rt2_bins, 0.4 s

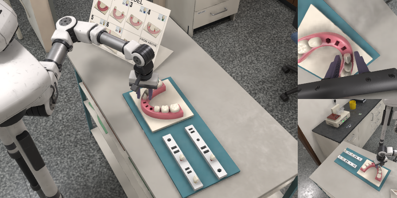R 616 -137 70, 0 0 -100, -59 81 0, 37. Base. Camera -6 -826 1121, 45 48 -76, 72 -70 -1

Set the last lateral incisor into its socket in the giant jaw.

0 127 125 146 128 128 128 169 128 128 128
